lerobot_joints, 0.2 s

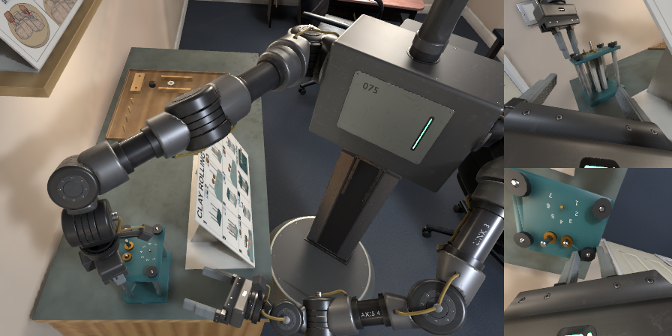R joints 97 0 126 33 74 34 -102, 691 -337 171, 1 0 -100, 42 91 0, 32. L joints 57 4 -99 61 19 18 -144, 601 -182 122, 29 -96 1, -83 -25 -50, 110. Torso joints 785. Base. Camera 808 41 920, -56 -31 -77, -56 83 7
{"right_j1.pos": 97.1, "right_j2.pos": 0.3, "right_j3.pos": 126.3, "right_j4.pos": 33.5, "right_j5.pos": 74.1, "right_j6.pos": 33.7, "right_j7.pos": -101.9, "right_grip.pos": 29, "left_j1.pos": 56.9, "left_j2.pos": 4.0, "left_j3.pos": -98.7, "left_j4.pos": 60.6, "left_j5.pos": 18.8, "left_j6.pos": 18.2, "left_j7.pos": -144.4, "left_grip.pos": 100, "t1.pos": 785.0, "forward.pos": 0.0, "left.pos": 0.0, "turn_left.pos": 0.0}

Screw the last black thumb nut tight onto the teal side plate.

{"right_j1.pos": 97.1, "right_j2.pos": 0.7, "right_j3.pos": 127.6, "right_j4.pos": 32.9, "right_j5.pos": 73.7, "right_j6.pos": 35.4, "right_j7.pos": -127.9, "right_grip.pos": 29, "left_j1.pos": 57.1, "left_j2.pos": 4.1, "left_j3.pos": -98.9, "left_j4.pos": 60.8, "left_j5.pos": 18.9, "left_j6.pos": 17.9, "left_j7.pos": -144.2, "left_grip.pos": 100, "t1.pos": 782.7, "forward.pos": 0.0, "left.pos": 0.0, "turn_left.pos": 0.0}
